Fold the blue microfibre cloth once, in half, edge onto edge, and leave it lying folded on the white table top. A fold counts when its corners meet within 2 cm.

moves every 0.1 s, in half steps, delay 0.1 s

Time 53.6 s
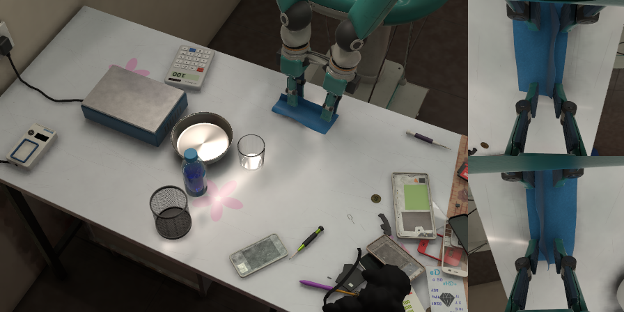C554 R525818524503598481450485415022e508708581 L545819512487599491549515586022e592705540

R510502510514502489500 L505504509516500491500
R511502509509500495500 L503504509509500495500
R507502507506500497500 L504502507506500497500
R504500504 L504500504
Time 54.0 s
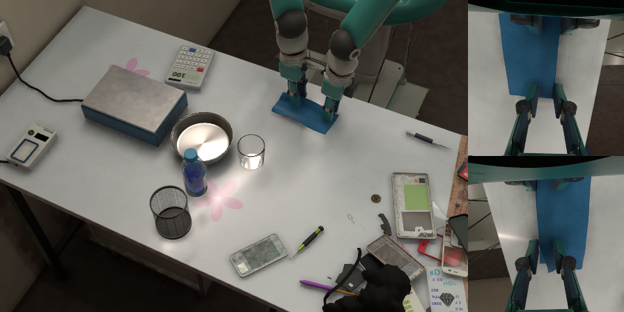C554 R527820526510599493449499414022e507711579 L546820514493600503550501586022e590708538

R503502503 L506500503
R503500503
hold
hold
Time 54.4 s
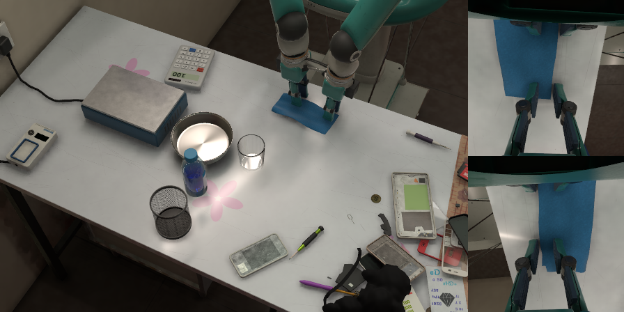C554 R527820526511599494449500414022e508712579 L547821514494600504550500586022e590709538

hold
R500490500 L500492500
R500484500 L499486501
R501476501 L499476501
R501470501 L501468501
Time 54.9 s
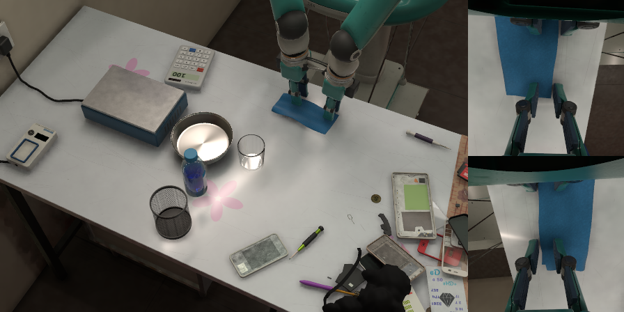C554 R527819526511599494449500414022e508711579 L547820514494600504550500586022e591708538

R499462501 L504460499
R493458504 L509454497
R489456505 L511456498
R487460504 L511462498
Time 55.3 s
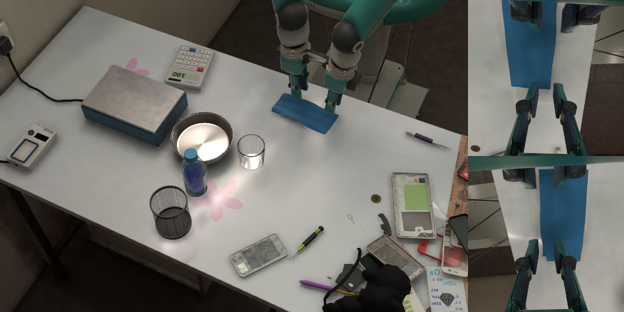C554 R527812526511599494449500414022e507706582 L547812514494600504550500586022e593703541

R491474503 L507476499
hold
hold
hold
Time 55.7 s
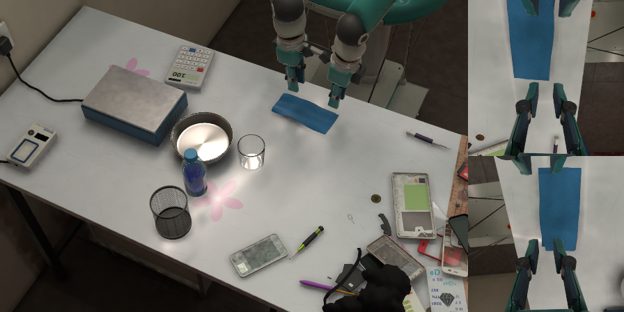C554 R525807527511599494449500414022e506703585 L549808513494600504550500586022e595700543

R496490504500500500540 L506492500500502500540
R488482508500500500540 L511484498500500500540
R473474515500500500540 L523472492500500500540
R458466520500500500540 L532464487500500500540
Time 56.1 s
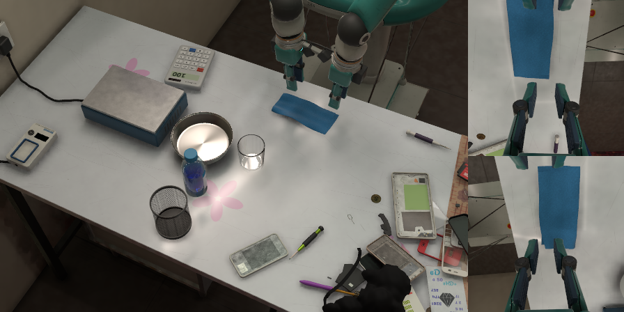C554 R524806527511599494449500414028e506702586 L550806513494600504551500586035e596700543

R448458527499500501540 L539456483500500500540
R445454532500500500540 L546452482500500500533
R442448532500500500500 L546450482
R442446532 L544450480
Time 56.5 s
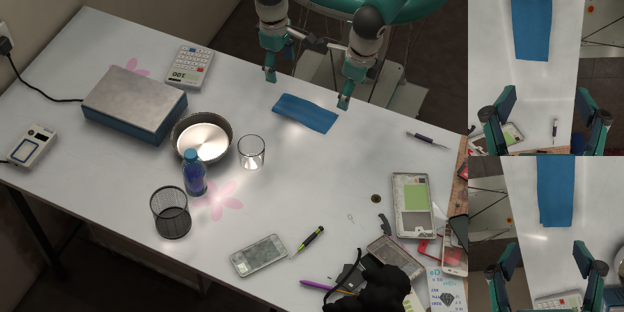C554 R514798533511599493449500414084e500697593 L558798509494600504551500586091e603695545

R447452531 L540452481
R454460527 L536456486
R465470519 L526468489
R480478511 L514478492
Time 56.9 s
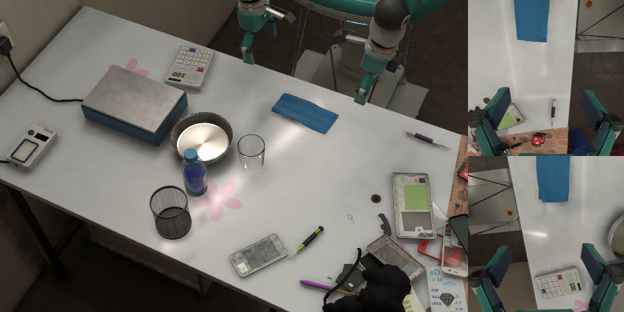C554 R502789539511599493449500414096e494691603 L566789506493600504551500586096e610691548

R489488505 L506488495
R496494501
L501498501
hold
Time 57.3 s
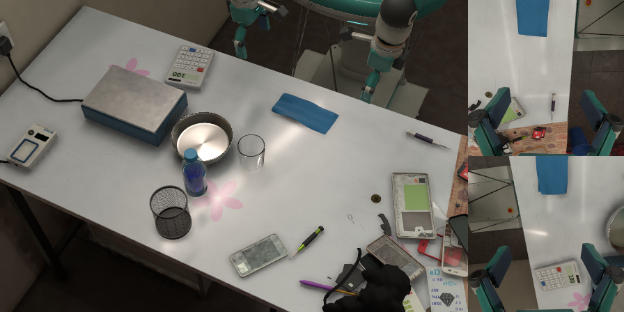C554 R499787540511599494449500414096e493690605 L568786504494600504551500586096e611691549

hold
hold
hold
hold
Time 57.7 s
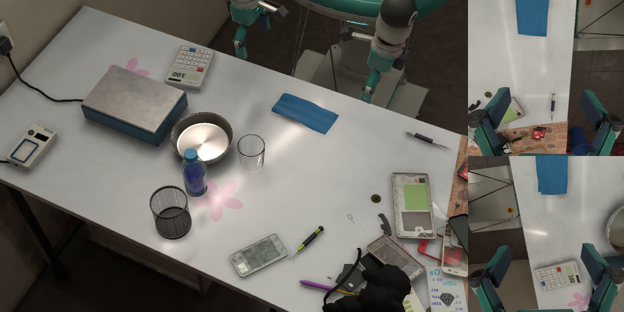C554 R499787540511599494449500414096e493690605 L568787504494600504551500586096e611691549

hold
hold
hold
hold
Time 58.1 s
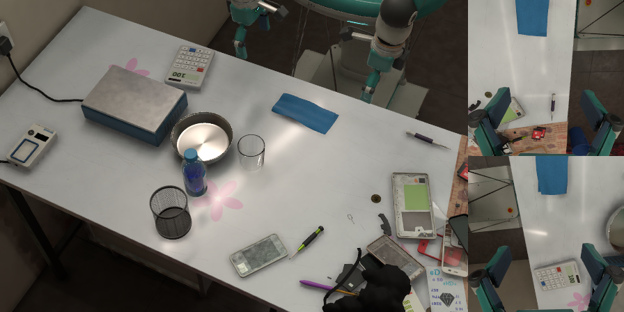C554 R499787540511599494449500414096e493690605 L568787504494600504551500586096e611691549

done
